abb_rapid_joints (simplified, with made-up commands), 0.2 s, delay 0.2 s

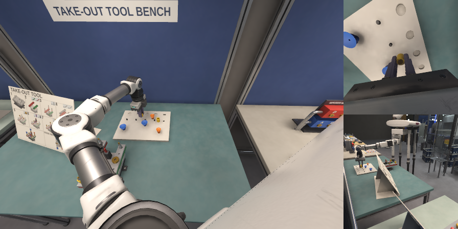R joints -20 93 99 71 85 82 83, 850 -160 58, 1 0 -100, 73 -69 1, 19. Torso joints 683. Base. Camera 242 -40 628, 62 -35 -70, -49 -87 0
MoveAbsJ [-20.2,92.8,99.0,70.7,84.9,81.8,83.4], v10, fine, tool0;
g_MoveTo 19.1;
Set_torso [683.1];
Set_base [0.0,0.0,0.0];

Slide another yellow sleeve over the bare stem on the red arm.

MoveAbsJ [-34.1,97.7,96.1,85.5,82.3,84.1,82.6], v300, fine, tool0;
g_MoveTo 0.0;
